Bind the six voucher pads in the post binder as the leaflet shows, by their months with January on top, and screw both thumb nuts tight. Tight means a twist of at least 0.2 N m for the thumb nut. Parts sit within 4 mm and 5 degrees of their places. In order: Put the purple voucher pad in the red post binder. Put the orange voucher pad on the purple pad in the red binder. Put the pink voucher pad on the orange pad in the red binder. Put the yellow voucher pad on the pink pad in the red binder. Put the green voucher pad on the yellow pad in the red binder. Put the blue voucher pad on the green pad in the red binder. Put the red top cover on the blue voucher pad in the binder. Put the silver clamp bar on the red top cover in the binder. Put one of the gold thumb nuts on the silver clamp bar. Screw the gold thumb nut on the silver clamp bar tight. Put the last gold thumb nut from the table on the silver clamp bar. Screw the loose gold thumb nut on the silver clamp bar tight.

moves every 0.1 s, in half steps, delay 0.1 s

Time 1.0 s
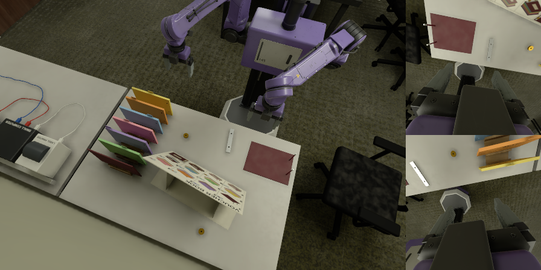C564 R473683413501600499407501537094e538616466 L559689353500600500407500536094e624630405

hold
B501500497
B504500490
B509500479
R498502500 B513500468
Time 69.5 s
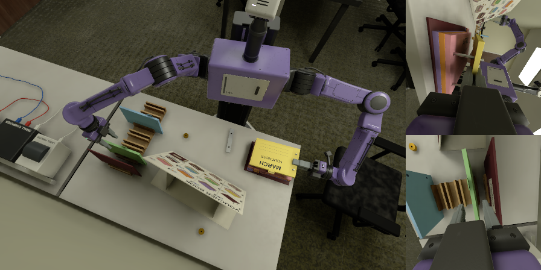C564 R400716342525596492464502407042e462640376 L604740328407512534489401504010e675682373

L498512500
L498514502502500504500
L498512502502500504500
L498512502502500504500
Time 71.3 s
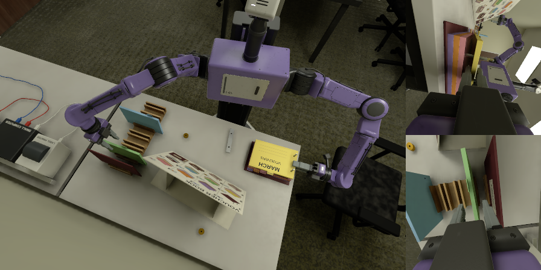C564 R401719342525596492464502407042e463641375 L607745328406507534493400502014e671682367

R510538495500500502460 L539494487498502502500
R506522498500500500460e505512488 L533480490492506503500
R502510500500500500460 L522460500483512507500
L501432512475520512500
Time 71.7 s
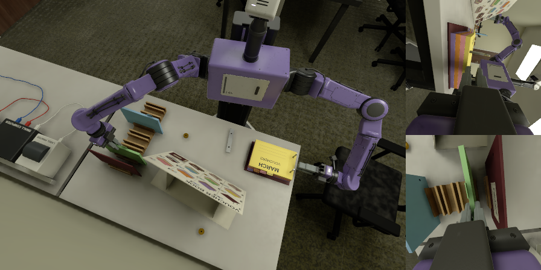C564 R403725341525597492464501407009e464643373 L613743325407507536494400505014e671682366

L476410524467526518505
L444402528462530519500
R500500500 L418406526463530517511
R500486500 L390424522463528515500
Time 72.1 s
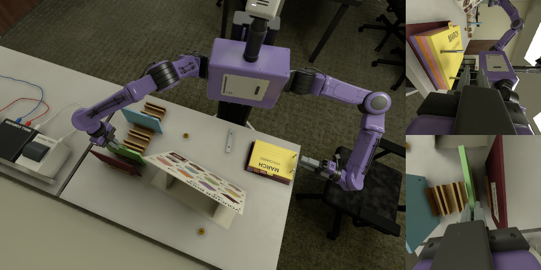C564 R403725341524597492464501407009e464643372 L608730329412507547505403523027e674681371

R502468500502500498500 L372442517463526511512
R509438511510496497500 L359458514463522511500
R526420524523490494500 L355470513463520509504
R565422549537484487500e537472509 L353476513465518509500
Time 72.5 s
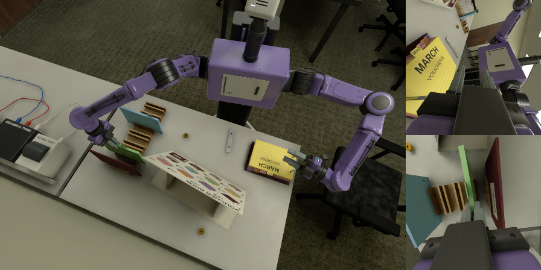C564 R403720341525597493464503407010e465642373 L587720331420512558517411542043e670675365

R607438566548482479500e556474502 L355478513463516509500
R639462552542488475500e574474501 L355480513465514507500
R654480527530496474500e580472508 L361484514465514507500
R662494504520504473500e577474512 L387488512473510506500
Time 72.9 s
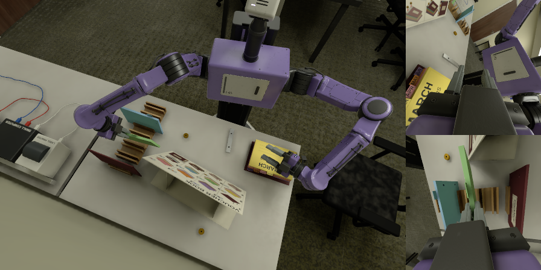C564 R420710350534592517473527408010e473637375 L563716333425521563526422557042e659668353

R665500488514510475500e575476516 L419492508479506507500
R668506478510514475500e558468528 L456496505
R670508476510516475500e546466535 L480498501494500502500
R670510482512518475500e529462544
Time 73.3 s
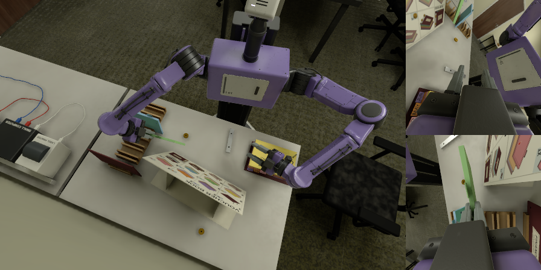C564 R447711348548585522473538412009e486632377 L550714335427526564531429564042e650664347

R667510490516518475500e525466544
R667510498518520475500e513466545
R666508506520518475500
R668508510522520476500e503474538
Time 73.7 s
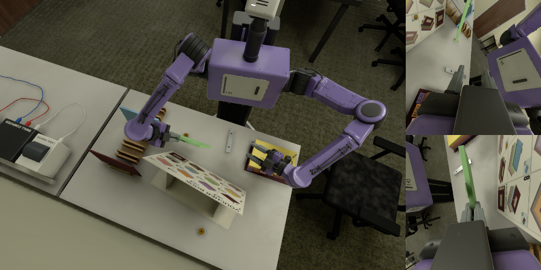C564 R475713347561576523470549418009e491627384 L549714334428526564531430564042e649664347

R665508514524518474500e500482530
R661508514524518474500e501488520
R649504513524516476500e503494510
R620502509520514479500e493496508
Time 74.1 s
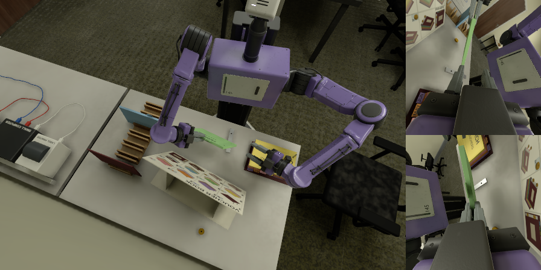C564 R502715349573564525469563429009e493623390 L550714334427526564531430564042e649664347

R586500506515510485500e480496505
R548500504e476498502
hold
hold
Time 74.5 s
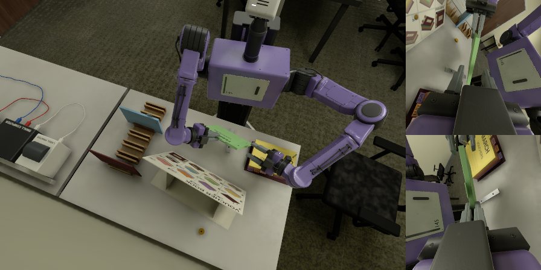C564 R516715350579556526471571436009e491622391 L550714334427526564531430564042e649664347

hold
R502498500
hold
hold
hold
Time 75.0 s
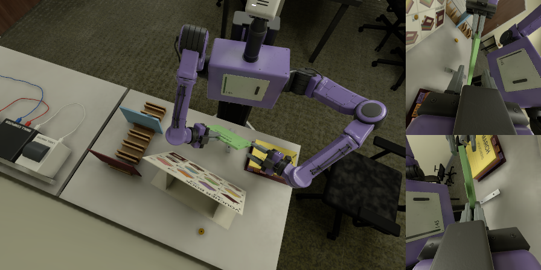C564 R517715350579556526471571436009e491622391 L550714334427526563531430564042e649664347

hold
hold
hold
L500502500
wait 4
L495502508
L487508515
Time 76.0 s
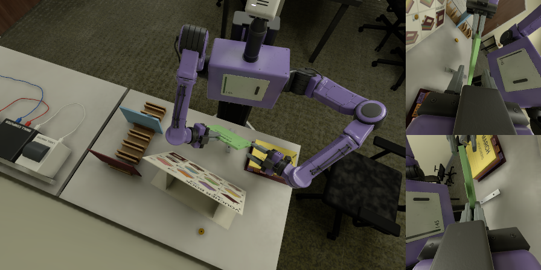C564 R517715350579556526471571436009e491622391 L550715334427526564531430564042e649664347

L472516528500498500500
L461520535
L463518533
L470512526
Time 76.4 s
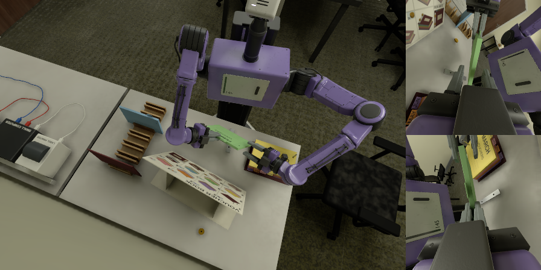C564 R517715350579556526471571436009e491622391 L546717338427526563530430564042e648664346

L483506515
L491502507
hold
L500500502500500500460
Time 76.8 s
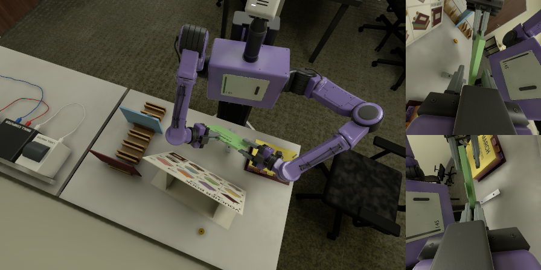C564 R517715350579556526471571436009e491622391 L542719341427526563530430564042e646664344

L500500502500500500460
L500500500500500500466
R500498500500500498500
hold
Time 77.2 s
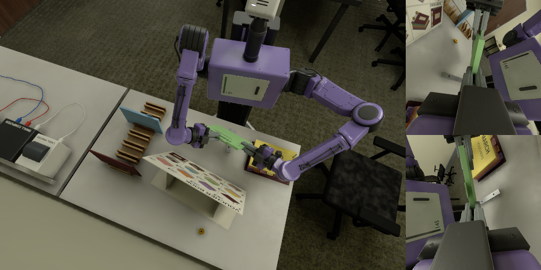C564 R517715350579556526471571436009e491622391 L542719341427526563530430564010e646664344

hold
hold
R500500502500500498533
hold
hold
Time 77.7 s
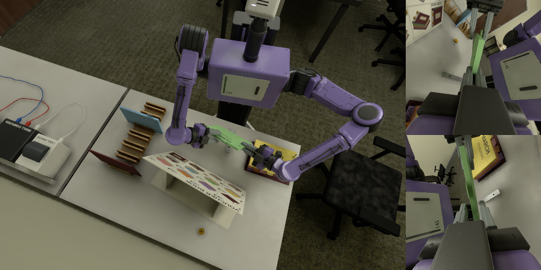C564 R517715350579555526471571436042e491622391 L542719341427527563530430565010e646664344

R500500500
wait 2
R494494498
R482486495
R459474491496500504500 L508498499504498500500
